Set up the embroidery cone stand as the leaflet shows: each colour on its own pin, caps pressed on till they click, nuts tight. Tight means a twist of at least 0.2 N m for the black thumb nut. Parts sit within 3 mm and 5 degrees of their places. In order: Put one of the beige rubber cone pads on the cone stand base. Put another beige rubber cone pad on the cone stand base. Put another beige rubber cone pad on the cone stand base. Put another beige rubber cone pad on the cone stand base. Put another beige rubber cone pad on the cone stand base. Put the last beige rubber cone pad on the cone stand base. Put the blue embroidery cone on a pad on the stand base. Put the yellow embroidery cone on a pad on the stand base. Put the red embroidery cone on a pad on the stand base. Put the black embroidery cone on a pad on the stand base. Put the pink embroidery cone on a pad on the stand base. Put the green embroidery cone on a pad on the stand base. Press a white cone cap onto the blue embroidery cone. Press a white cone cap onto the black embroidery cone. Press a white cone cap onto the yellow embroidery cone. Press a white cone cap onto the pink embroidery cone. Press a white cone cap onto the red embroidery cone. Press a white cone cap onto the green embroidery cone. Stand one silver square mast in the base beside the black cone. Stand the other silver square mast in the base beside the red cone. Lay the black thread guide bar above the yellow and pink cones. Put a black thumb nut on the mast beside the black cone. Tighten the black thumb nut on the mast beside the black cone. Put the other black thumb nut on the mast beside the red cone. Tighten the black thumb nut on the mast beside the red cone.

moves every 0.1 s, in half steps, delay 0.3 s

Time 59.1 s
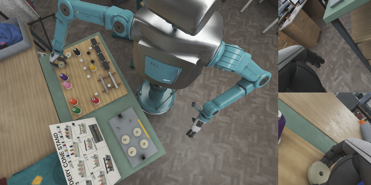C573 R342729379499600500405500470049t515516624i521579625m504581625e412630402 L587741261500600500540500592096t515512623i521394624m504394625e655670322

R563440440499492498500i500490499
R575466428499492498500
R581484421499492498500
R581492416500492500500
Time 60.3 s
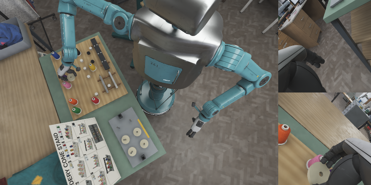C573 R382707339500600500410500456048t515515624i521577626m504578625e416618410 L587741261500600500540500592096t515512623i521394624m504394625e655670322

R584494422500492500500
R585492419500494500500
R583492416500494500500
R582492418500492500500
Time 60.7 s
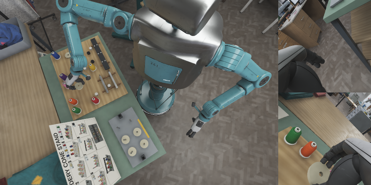C573 R399706322500600500412500452048t515515624i521577626m504578625e412626402 L587741261500600500540500592096t515512623i521394624m504394625e655670322

R581492421500492500500
R581492421500494500500e504556400
R580494419500494500500
R582494418500492500500
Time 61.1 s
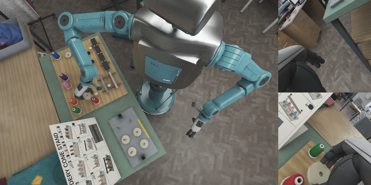C573 R417704305500600500415500448048t515515625i521577626m504578625e408641386 L587741261500600500540500592096t515512623i521394624m504394625e655670322

R585494419499492498500
R585492419499494498500
R585492419500494500500e547524392
R583494420500494500500e553514396
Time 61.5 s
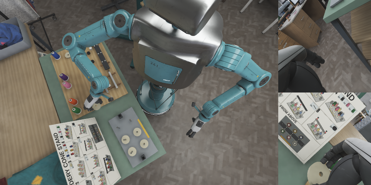C573 R434702287500600500418500443048t515515625i521577626m504578625e411652364 L587741261500600500540500592096t515512623i521394624m504394625e655670322

R582496418500494500500e558510403
R579498422500492500500
R573500427498492501500t502513498m500498500
R550516450498494501500
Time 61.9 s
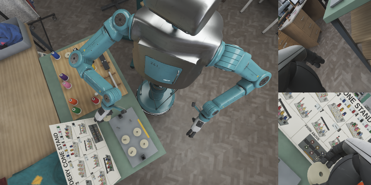C573 R452701270500600500420500440048t515515625i521577626m504578625e421658342 L587741261500600500540500592096t515512623i521394624m504394625e655670322

R526530475
R508526492499498498500
hold
hold
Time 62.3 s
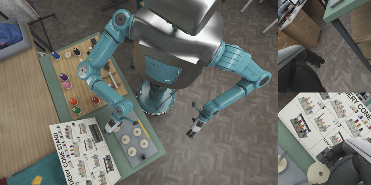C573 R464702257500600501423500437048t515515624i521578626m504579625e433660326 L587741261500600500540500592096t515512623i521394624m504394625e655670322

hold
R499510503
R498522505
R498528505
R496532502
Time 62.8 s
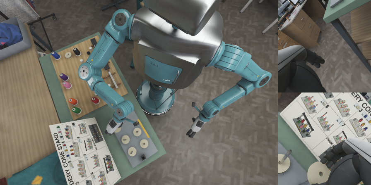C573 R465705256500600500423500436048t515516624i521578626m504579625e434662326 L587741261500600500540500592096t515512623i521394624m504394625e655670322

R498550501e505514507
R500568500e510520507
R500572500
R501570502t500512499
